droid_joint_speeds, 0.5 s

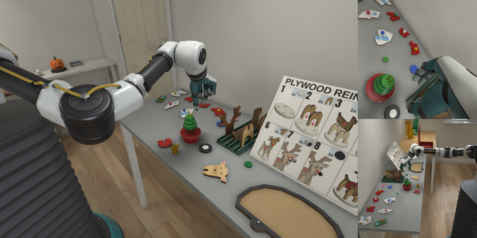R joints 13 68 94 71 -67 -3, 475 -532 960, -3 2 -100, 99 12 -3, 39, tips 15 20 124, 24 74 126, 7 74 126, -10 40 66, -21 39 59. Torso joints 336. Base. Camera -139 -858 1297, 72 49 -50, 53 -85 -8

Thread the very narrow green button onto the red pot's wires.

[-0.03, 0.02, -0.26, -0.31, 0.13, 0.52, 0.59, 0.000, 0.000, 0.000, 0.000, 0.000, 0.000, 0.000, 0.000, 0.000, 0.000, 0.000, 0.000, 0.000, 0.000, 0.000, 0.000, 0.000, 0.000, 0.000]
